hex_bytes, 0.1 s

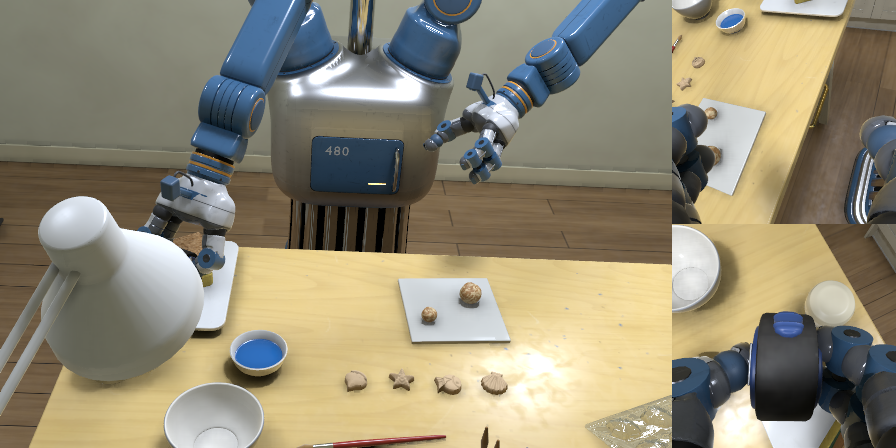R -179 599 781, -29 79 -54, -88 1 48, 27, tips 0 -25 115, 15 25 117, -15 25 117. L 224 571 1065, -72 56 -42, -41 15 90, 95, tips 0 60 116, 15 -56 118, -16 -59 118. Camera 754, 3 56 83, 100 -5 0

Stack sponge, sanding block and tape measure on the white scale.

79B87B7A978F7FD883E5B8008008008008008008008008008008008008008008002B5800800800800800800800800800
